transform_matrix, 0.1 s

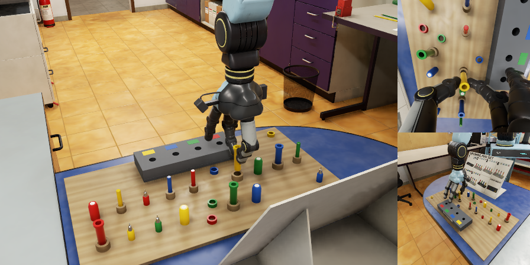R 564 -321 86, 0 0 -100, 79 -62 0, 10, tips 0 -17 175, 30 99 175, 0 16 177, -30 98 175. Camera 254 378 566, 44 -75 -49, -87 -49 -3
matrix: 0.617 0.787 0.001 0.564 0.787 -0.617 -0.003 -0.321 -0.001 0.002 -1.000 0.086; gripper: 0.010; thumb: 0.000 -0.017 0.175; index: 0.030 0.099 0.175; middle: 0.000 0.016 0.177; ring: -0.030 0.098 0.175

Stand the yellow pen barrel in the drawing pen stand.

matrix: 0.617 0.787 -0.001 0.575 0.787 -0.617 -0.001 -0.317 -0.002 0.000 -1.000 0.119; gripper: 0.000; thumb: 0.000 -0.007 0.172; middle: 0.000 -0.001 0.170; ring: -0.030 0.095 0.176
